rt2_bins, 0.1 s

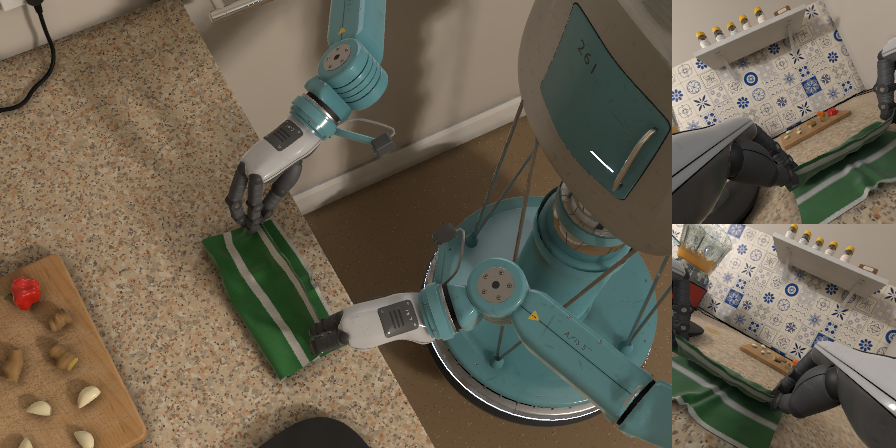R 573 -88 951, 47 33 -82, 86 3 51, 0, tips 12 40 125, 19 49 125, 4 49 125. L 567 86 951, 49 -33 -81, -86 -3 -51, 0, tips 15 -39 126, 23 -49 125, 5 -50 127. Camera 788 434 2094, -24 -37 -90, -88 47 4

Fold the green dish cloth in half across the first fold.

0 126 128 124 129 124 129 255 128 128 128 128 128 128 128 128 128 125 127 125 128 124 129 255 128 128 128 128 128 128 128 128 128
